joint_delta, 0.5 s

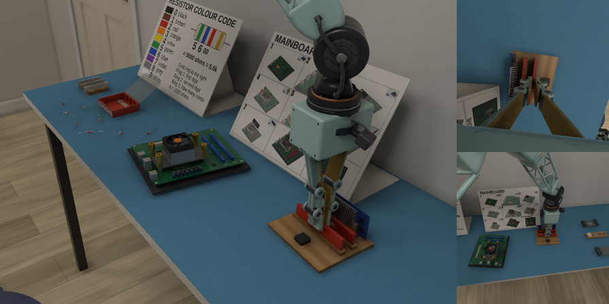R joints 46 61 83 0 37 50, 659 -652 53, 0 0 -100, -100 10 0, 6. Torso joints 232. Camera 75 -1125 632, 52 68 -51, 79 -61 0

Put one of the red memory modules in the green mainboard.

R501487503500510499495
